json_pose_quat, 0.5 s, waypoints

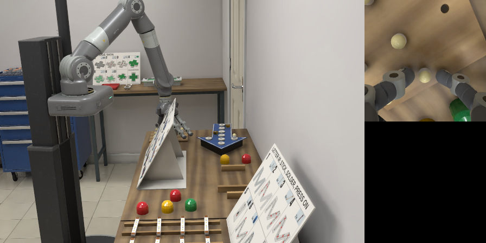R 374 330 34, 5 -2 -100, 90 -42 5, 29, tips 0 -27 175, 30 122 160, 0 25 178, -30 124 157. Base. Camera 873 -1678 700, -20 94 -28, 98 20 -3
{"arm": {"position": [0.374, 0.330, 0.034], "rotation": [0.020, 0.843, 0.537, 0.014], "gripper": 0.029, "thumb": [0.000, -0.027, 0.175], "index": [0.030, 0.122, 0.160], "middle": [0.000, 0.025, 0.178], "ring": [-0.030, 0.124, 0.157]}, "base": [0.000, 0.000, 0.000]}

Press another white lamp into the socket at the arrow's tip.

{"arm": {"position": [0.374, 0.330, 0.032], "rotation": [0.021, 0.844, 0.537, 0.011], "gripper": 0.000, "thumb": [0.000, -0.010, 0.172], "index": [0.030, 0.118, 0.162], "middle": [0.000, 0.001, 0.171], "ring": [-0.030, 0.119, 0.162]}}
